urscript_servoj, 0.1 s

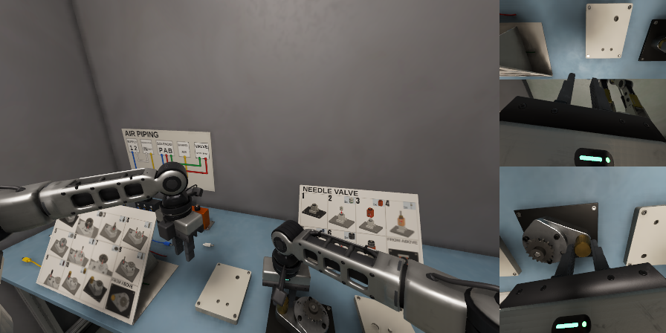R joints 79 -12 -100 60 85 -79 -129, 431 119 78, 0 -1 -100, -37 93 -1, 29. L joints 92 86 -88 124 92 -93 38, 329 359 213, 0 0 -100, 0 -100 0, 30. Torso joints 469. Base. Camera 121 46 564, 82 47 -33, 49 -87 0
servoj([1.3867, -0.2016, -1.7408, 1.0550, 1.4765, -1.3749, -2.2440]) # right
rq_move(187) # right
servoj([1.6023, 1.5077, -1.5336, 2.1613, 1.6084, -1.6274, 0.6558]) # left
rq_move(187) # left
set_torso([0.469])
set_base([0.000, 0.000, 0.0000])

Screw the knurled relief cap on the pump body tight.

servoj([1.3714, -0.1922, -1.7161, 1.0692, 1.4436, -1.3859, -1.7908]) # right
rq_move(255) # right
set_base([0.000, 0.000, 0.0003])
